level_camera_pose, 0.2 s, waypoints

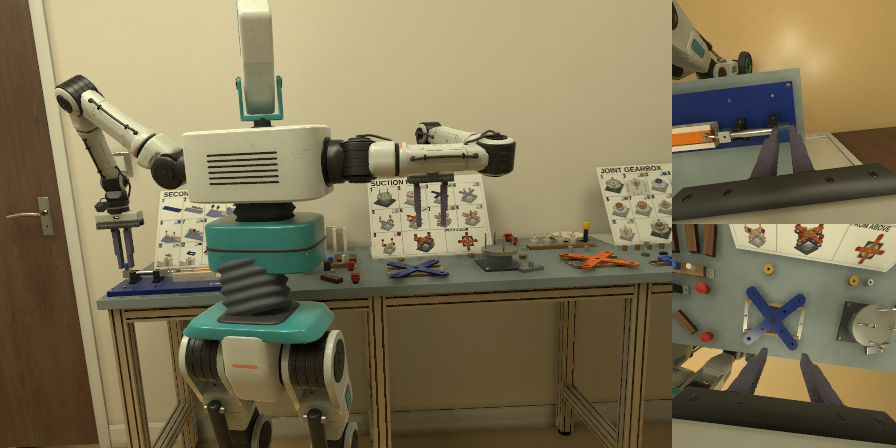R 266 266 1397, 0 100 0, 100 0 -1, 60. L -676 359 1458, 1 100 0, -100 1 -3, 18. Base. Camera 434, -1 18 98, 100 5 0
R567567599500600500600500499060 L331590614501600500400501497018 B500500500

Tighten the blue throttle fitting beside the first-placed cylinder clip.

L331590615501600500401501511013
